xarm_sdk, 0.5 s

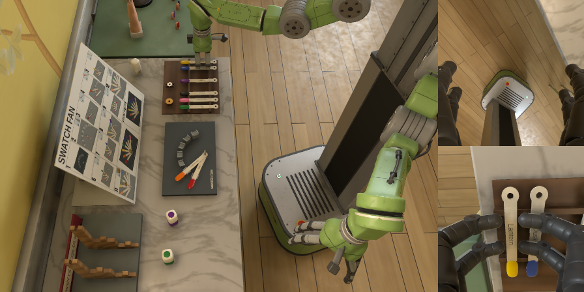R 417 -435 815, 0 0 -100, 29 96 0, 17, tips 18 -16 131, 18 16 131, -18 16 131, -18 -16 131. L 387 396 1015, 16 -2 -99, 61 -79 11, 126, tips 18 74 147, 18 -74 147, -18 -74 147, -18 74 147. Base. Camera 704 535 1898, -18 -48 -86, -95 32 2
right.set_servo_cartesian([416.7, -434.7, 814.6, -179.9, 0.0, 162.9])
right.set_gripper_position(112)
right.move_thumb(18.4, -16.5, 130.7)
right.move_index(18.4, 16.1, 131.1)
right.move_middle(-18.4, 16.1, 131.2)
right.move_ring(-18.4, -15.9, 130.9)
left.set_servo_cartesian([386.6, 396.0, 1014.6, 173.4, -6.7, 38.5])
left.set_gripper_position(850)
left.move_thumb(18.4, 74.0, 146.6)
left.move_index(18.4, -74.1, 146.5)
left.move_middle(-18.4, -74.1, 146.5)
left.move_ring(-18.4, 74.1, 146.5)
base.move(0.0, 0.0, 0.0)

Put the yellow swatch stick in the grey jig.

right.set_servo_cartesian([416.2, -434.8, 812.0, -179.9, -0.1, 162.9])
right.set_gripper_position(84)
right.move_thumb(18.4, -12.5, 130.7)
right.move_index(18.4, 12.8, 130.8)
right.move_middle(-18.4, 12.8, 130.8)
right.move_ring(-18.4, -12.9, 130.9)
left.set_servo_cartesian([386.2, 396.3, 1014.7, 173.3, -6.7, 38.5])
